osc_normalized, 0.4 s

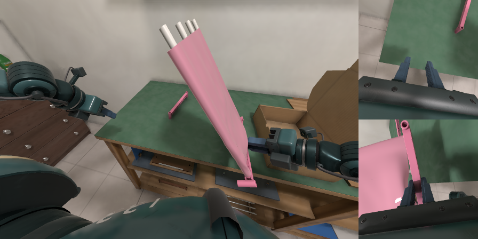R 388 -117 124, 41 75 -51, -1 -56 -83, 15. L 373 368 150, 54 -2 -84, -1 -100 1, 36. Base. Head 15 42. Camera 110 22 433, 72 19 -67, 26 -97 0

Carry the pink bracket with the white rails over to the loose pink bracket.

[0.000, 0.000, 0.000, 0.000, 0.000, 0.000, 1.00, 0.000, 0.000, 0.000, 0.000, 0.000, 0.000, 0.35, 0.032, 0.028, -0.001, 0.000, 0.000]
